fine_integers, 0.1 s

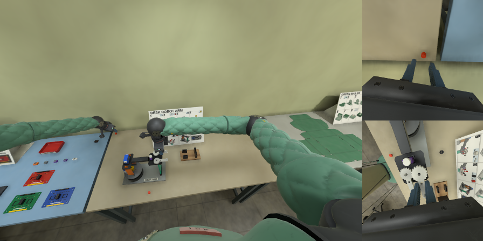R 549 51 222, 0 0 -100, 100 -4 0, 13. L 920 470 50, 40 -12 -91, 29 96 0, 33. Base. Camera 149 -6 844, 71 -10 -69, -14 -99 0
54884,5137,22232,22631,21774,-22,1325,91990,46996,5007,3988,26865,-907,3322,0,0,0

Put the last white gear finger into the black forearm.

54867,5115,22256,22638,21770,-16,24,92274,47034,3935,3995,26799,-928,3321,1,-3,1
